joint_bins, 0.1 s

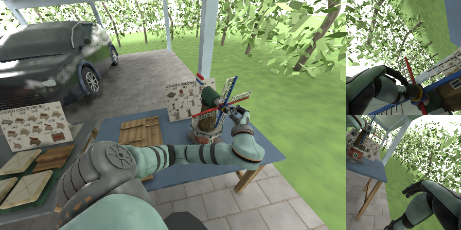R joints -30 58 38 115 127 -65 -16, 331 -439 241, 21 35 -91, 87 35 34, 75, tips 13 -4 105, 18 83 105, 4 83 105. L joints 40 20 -38 113 -22 -115 20, 524 209 355, 32 95 -1, -91 31 -26, 0, tips 6 -37 103, 20 -50 103, 5 -38 58. Torso joints 252. Base. Head 48 36. Camera 111 62 667, 47 60 -65, 74 -67 -9

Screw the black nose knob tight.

128 128 128 128 128 128 128 238 128 128 128 128 128 128 128 128 128 128 128 128 128 128 128 128 0 122 138 130 132 120 131 128 128 128 128 128 128 128 128 128
